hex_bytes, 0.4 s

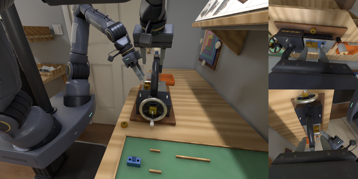R 66 100 441, 11 85 51, -98 0 22, 50. L 33 202 564, 50 86 -9, 17 0 98, 38. Base. Camera 335, 0 44 90, 100 1 0

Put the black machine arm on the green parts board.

7467867F97C18547AD8C37FF805802800800800A87800800800
